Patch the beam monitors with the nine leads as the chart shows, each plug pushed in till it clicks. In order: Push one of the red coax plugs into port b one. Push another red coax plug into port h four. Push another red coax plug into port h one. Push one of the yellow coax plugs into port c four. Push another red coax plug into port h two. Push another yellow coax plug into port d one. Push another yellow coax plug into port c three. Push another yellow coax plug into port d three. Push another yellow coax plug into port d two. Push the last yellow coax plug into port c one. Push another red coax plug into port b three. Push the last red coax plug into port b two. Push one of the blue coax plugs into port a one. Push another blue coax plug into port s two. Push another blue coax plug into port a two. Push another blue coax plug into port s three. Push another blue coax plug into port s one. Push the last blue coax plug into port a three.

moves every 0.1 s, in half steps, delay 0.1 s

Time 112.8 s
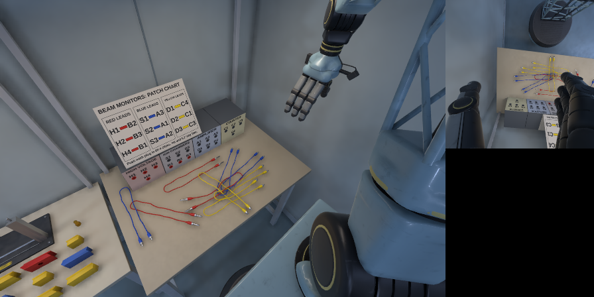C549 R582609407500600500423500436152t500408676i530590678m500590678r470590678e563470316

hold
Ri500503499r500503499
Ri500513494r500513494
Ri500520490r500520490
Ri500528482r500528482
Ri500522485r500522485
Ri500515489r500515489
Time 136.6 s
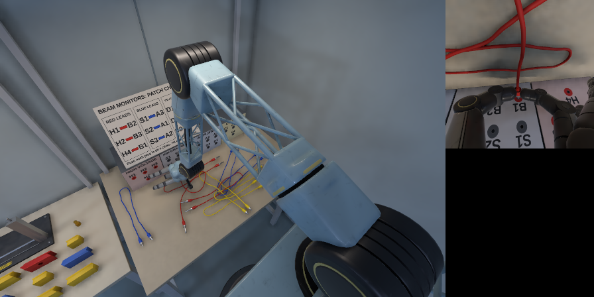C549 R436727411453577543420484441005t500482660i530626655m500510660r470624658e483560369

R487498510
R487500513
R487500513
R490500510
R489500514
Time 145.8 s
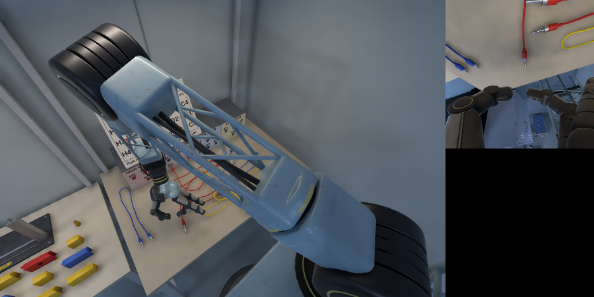C549 R452712344524584452596487524024t500475658i530625657m500523661r470625657e454546331

R523584520480482489500
R507592510483484489500
R499584501489490492500e476616499
R500568500494494497500e477586483
R501548499e486558489
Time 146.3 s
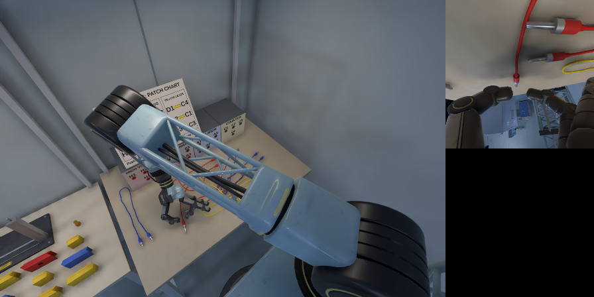C549 R454731346534576445592484535024t500475658i530625657m500523661r470625657e448575333

R501534499500500500500e496536499
R500520500e500518503
hold
hold
hold
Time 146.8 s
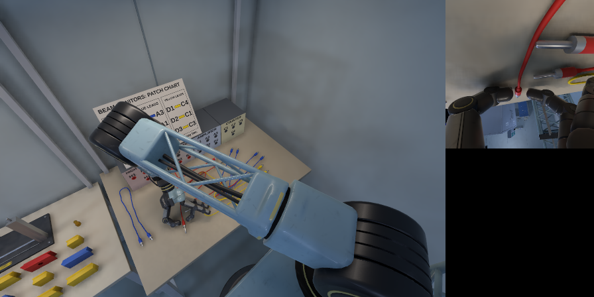C549 R454735345534576445592484536023t500476657i530625657m500523661r470625657e448579333

hold
Rt500502501m500496500
Rt500504501m500494500
hold
Rt500503500m500494499
Rt500503500m500494499
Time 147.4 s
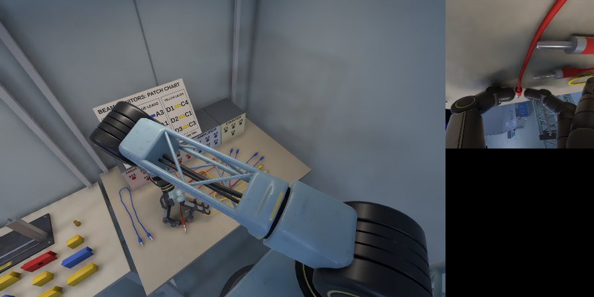C549 R454735346534576445592484535013t500480657i530625657m500516660r470625657e448579333

Rm500494500
Rt500503501m500495500
Rt500503501m500495500
Rt500501499i500499501m500496497r500499501
Rt500507495i500496503m500487491r500496503
